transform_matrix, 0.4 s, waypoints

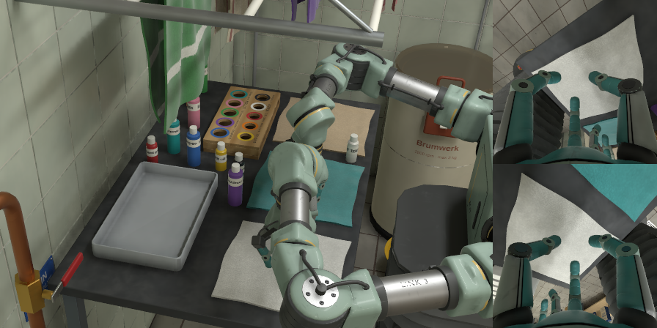R 443 -31 97, 0 0 -100, -100 -1 0, 49, tips 0 -33 147, 28 16 147, -28 16 146. L 442 140 97, 0 0 -100, 100 0 0, 49, tips 0 33 147, 28 -17 146, -28 -16 146. Base. Camera 314 1123 1027, 18 -80 -57, -97 -23 3
right matrix: 0.006 -1.000 0.004 0.443 -1.000 -0.006 -0.001 -0.031 0.001 -0.004 -1.000 0.097; gripper: 0.049; thumb: 0.000 -0.033 0.147; index: 0.028 0.016 0.147; middle: -0.028 0.016 0.146
left matrix: -0.004 1.000 0.002 0.442 1.000 0.004 -0.003 0.140 -0.003 0.002 -1.000 0.097; gripper: 0.049; thumb: 0.000 0.033 0.147; index: 0.028 -0.017 0.146; middle: -0.028 -0.016 0.146
base: 0.000 0.000 0.000

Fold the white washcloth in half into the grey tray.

right matrix: -0.003 -1.000 0.003 0.457 -1.000 0.003 -0.001 -0.037 0.001 -0.003 -1.000 0.026; gripper: 0.050; index: 0.028 0.016 0.146
left matrix: 0.004 1.000 0.001 0.458 1.000 -0.004 -0.003 0.139 -0.003 0.001 -1.000 0.026; gripper: 0.050; middle: -0.029 -0.017 0.147
